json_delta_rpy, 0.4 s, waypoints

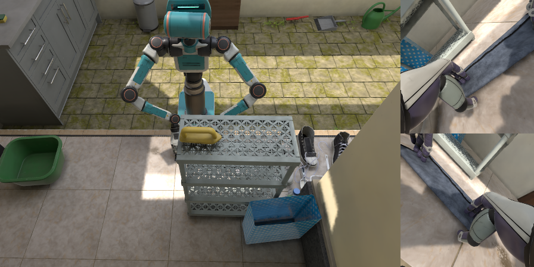R 502 -81 17, 9 2 -100, 98 16 9, 45, tips 15 17 121, 21 78 123, 4 78 123, -12 78 119, -27 80 107. L 532 134 18, 9 -1 -100, -99 13 -9, 45, tips 15 -17 122, 21 -77 123, 4 -77 123, -13 -78 119, -28 -80 107. Camera 1452 116 1580, -57 -3 -82, -2 100 -3

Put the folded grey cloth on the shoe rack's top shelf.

{"right": {"position": {"x": 0.0, "y": 0.3, "z": -3.2}, "rotation": {"roll": 0.0, "pitch": 0.0, "yaw": -0.1}, "grip": 0.46, "thumb": {"thumb_x": 0.8, "thumb_y": 1.2, "thumb_z": 0.5}, "index": {"index_x": 0.0, "index_y": -2.4, "index_z": 0.0}, "middle": {"middle_x": 0.0, "middle_y": -1.0, "middle_z": 0.0}, "ring": {"ring_x": 0.0, "ring_y": -2.0, "ring_z": 0.0}, "little": {"little_x": 0.0, "little_y": -2.0, "little_z": 0.0}}, "left": {"position": {"x": 0.0, "y": 0.8, "z": -3.7}, "rotation": {"roll": 0.0, "pitch": 0.0, "yaw": 0.1}, "grip": 0.45, "thumb": {"thumb_x": -0.2, "thumb_y": -1.2, "thumb_z": -0.1}, "index": {"index_x": 0.0, "index_y": 2.0, "index_z": 0.0}, "middle": {"middle_x": 0.0, "middle_y": 2.0, "middle_z": 0.0}, "ring": {"ring_x": 0.0, "ring_y": 2.0, "ring_z": 0.0}, "little": {"little_x": 0.0, "little_y": 2.0, "little_z": 0.0}}}
